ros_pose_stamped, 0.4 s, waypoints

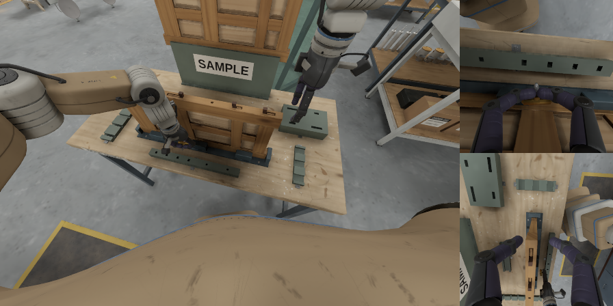R 377 -219 311, 0 1 -100, -93 36 0, 45, tips 0 -31 146, 0 30 146. L 451 136 66, 7 -2 -100, 26 97 0, 1, tips 0 9 130, 0 -8 130. Base. Camera 108 -10 610, 47 -6 -88, -13 -99 0
right_pose: {position: {x: 0.3773, y: -0.2193, z: 0.3112}, orientation: {x: -0.564, y: 0.826, z: 0.001, w: 0.003}}
right_gripper: {position: 0.0447}
right_thumb: {thumb_x: 0.0000, thumb_y: -0.0310, thumb_z: 0.1456}
right_index: {index_x: 0.0000, index_y: 0.0303, index_z: 0.1462}
left_pose: {position: {x: 0.4512, y: 0.1360, z: 0.0656}, orientation: {x: 0.131, y: 0.991, z: -0.004, w: 0.037}}
left_gripper: {position: 0.0006}
left_thumb: {thumb_x: 0.0000, thumb_y: 0.0091, thumb_z: 0.1297}
left_index: {index_x: 0.0000, index_y: -0.0081, index_z: 0.1303}
base: {forward: 0.0000, left: 0.0000, turn_left: 0.000}

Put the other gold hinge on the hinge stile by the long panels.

right_pose: {position: {x: 0.3772, y: -0.2192, z: 0.3113}, orientation: {x: -0.564, y: 0.826, z: 0.001, w: 0.002}}
right_gripper: {position: 0.0449}
right_thumb: {thumb_x: 0.0000, thumb_y: -0.0315, thumb_z: 0.1456}
right_index: {index_x: 0.0000, index_y: 0.0310, index_z: 0.1461}
left_pose: {position: {x: 0.4500, y: 0.1353, z: 0.1379}, orientation: {x: 0.137, y: 0.988, z: -0.029, w: 0.063}}
left_gripper: {position: 0.0005}
left_thumb: {thumb_x: 0.0000, thumb_y: 0.0020, thumb_z: 0.1257}
left_index: {index_x: 0.0000, index_y: 0.0037, index_z: 0.1236}
